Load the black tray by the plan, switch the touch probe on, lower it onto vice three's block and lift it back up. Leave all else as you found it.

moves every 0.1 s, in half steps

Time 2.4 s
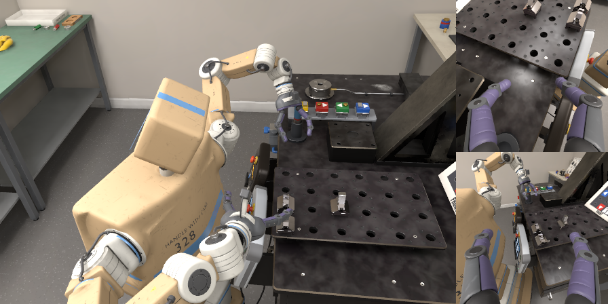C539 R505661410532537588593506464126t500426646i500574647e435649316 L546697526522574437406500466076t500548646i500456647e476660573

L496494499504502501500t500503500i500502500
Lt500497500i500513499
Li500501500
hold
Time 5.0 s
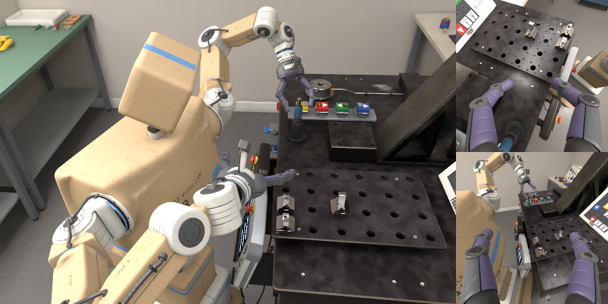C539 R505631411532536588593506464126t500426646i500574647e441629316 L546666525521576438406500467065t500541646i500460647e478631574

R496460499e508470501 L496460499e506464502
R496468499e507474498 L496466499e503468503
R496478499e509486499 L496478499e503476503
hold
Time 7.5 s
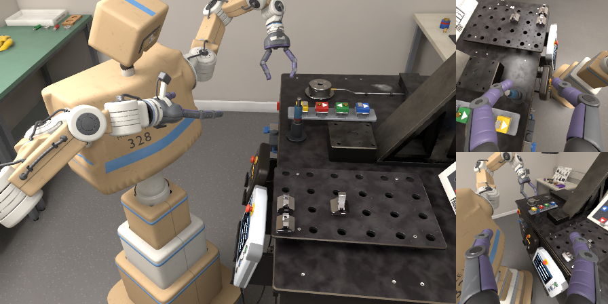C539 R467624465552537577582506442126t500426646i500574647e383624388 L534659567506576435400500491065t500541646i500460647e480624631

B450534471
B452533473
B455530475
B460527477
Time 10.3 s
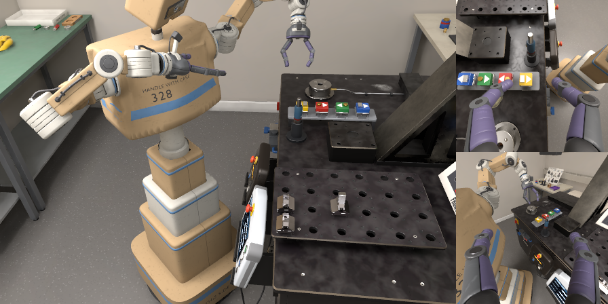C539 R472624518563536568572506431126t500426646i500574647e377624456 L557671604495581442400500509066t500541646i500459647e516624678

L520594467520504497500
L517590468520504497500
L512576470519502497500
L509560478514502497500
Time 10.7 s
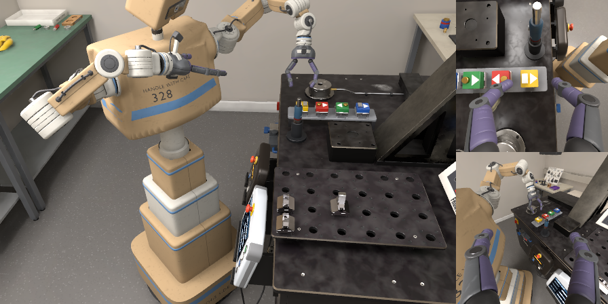C539 R472624518563537568572506431126t500426646i500574647e377624456 L561690598494588453401499512066t500541646i500459647e528627672

L506540485512502498500
L503518493
L499504497
hold
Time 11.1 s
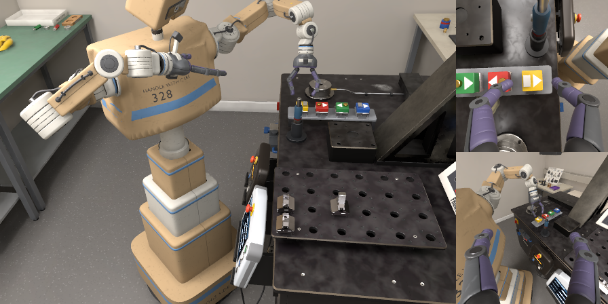C539 R472624518563537568572506431126t500426646i500574647e377624456 L562696596494590458401499513066t500541646i500459647e533629669

hold
L497514497501500498500
L498532495501500496500
L497544497
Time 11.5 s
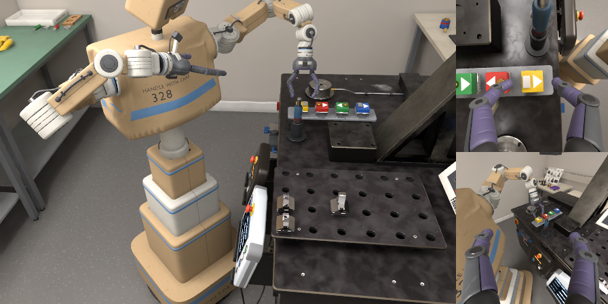C539 R472624518563537568572506431126t500426646i500574647e377624456 L562699595495591458401500513066t500541646i500459647e533630668

L496544500
L496536500
L496526500
L497516501
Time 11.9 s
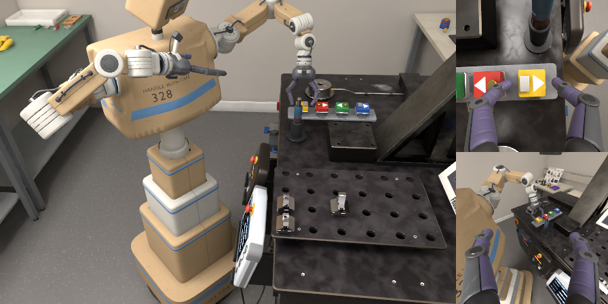C539 R472624518563537568572506431126t500426646i500574647e377624456 L562707595495591458401500513066t500541646i500459647e534631668

L497508501
hold
hold
hold
Lt500488500i500512500
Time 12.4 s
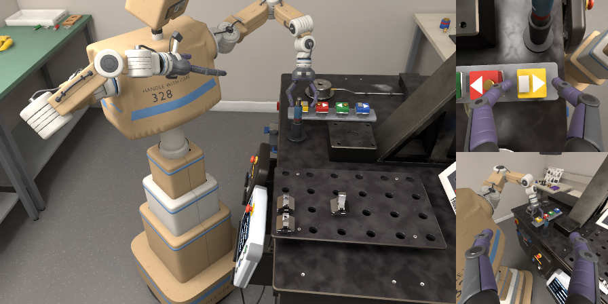C539 R472624518563537568572506431126t500426646i500574647e377624456 L562709595495591458401501513066t500541646i500459647e534631668

hold
Lt500488500i500512500
Lt500494499i500509498
Lt500487496i500519494
Lt500481494i500528490
L497488501t500483495i500526492
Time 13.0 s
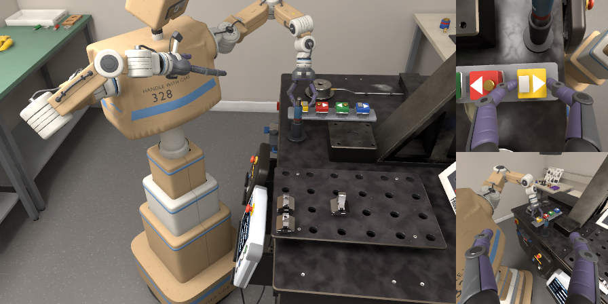C539 R472624518563537568572506431126t500426646i500574647e377624456 L562709595495591458401501513043t500530646i500470646e534631668

L497470501t500482495i500526492
L498454499t500483495i500525492
L496446500i500524492
L496446511t500484496i500523493
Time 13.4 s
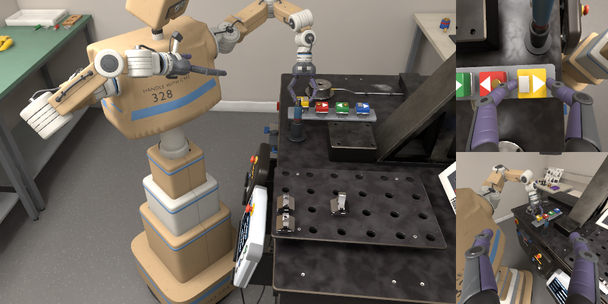C539 R472624518563537568572506431126t500426646i500574647e377624456 L562703595495591458401501513042t500529646i500471646e533630669

L497454529500504500500t500485496
L499468556500510500500
L502478582500514500500i500522494
L503480600500518500500
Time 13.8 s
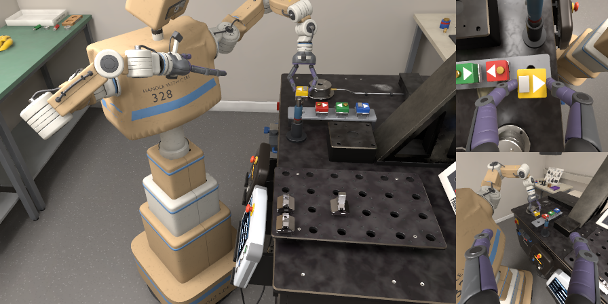C539 R472624518563537569572506431126t500426646i500574647e377624456 L562695606493591459402501518042t500529646i500471646e527625672

L503474607500522500500
L504460598500526500500e483446489
L507444591502532501500e497428469
L509430575502536501500t500486496i500521494e509410445
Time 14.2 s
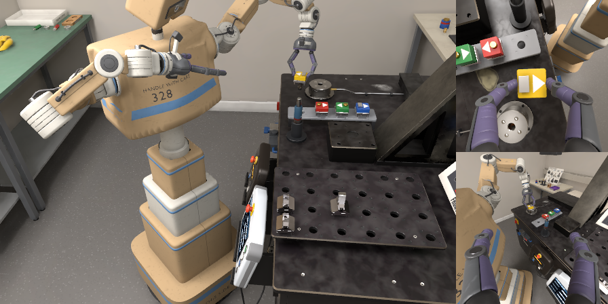C539 R472624518563537568572506431126t500426646i500574647e377624456 L564688627485591460407501536042t500529646i500470647e521614672

L508424557500538500500i500520494e521410426
L507424548500538500500t500487496e526416413
L506428545500538500500
L505438543500534500500
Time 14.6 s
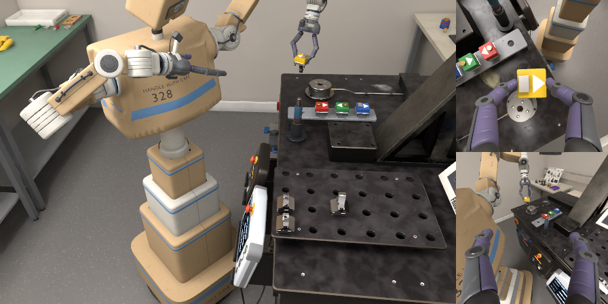C539 R472624518563537568572506431126t500426646i500574647e377624456 L566674638475590465419501559043t500529646i500470647e525597655

L503448542500530500500
L500462539500524500500
L498474533503518499500
L497482525503512499500
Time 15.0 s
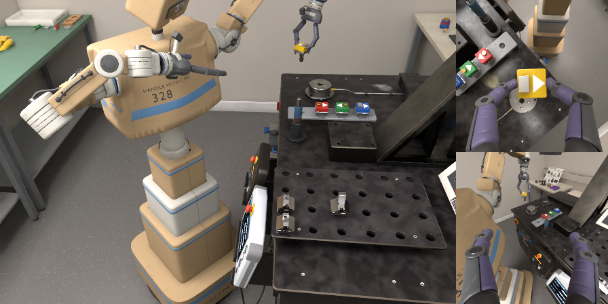C539 R472624518563537568572506431126t500426646i500574647e377624456 L567666645470591470431501573043t500529646i500470647e530592642

hold
hold
L496496500
hold
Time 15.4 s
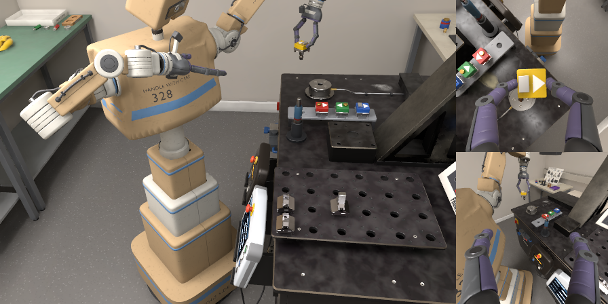C539 R472624518563537568572506431126t500426646i500574647e377624456 L567666647469591472433500574043t500529646i500470647e531592640

hold
hold
L496496500
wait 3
B501500499
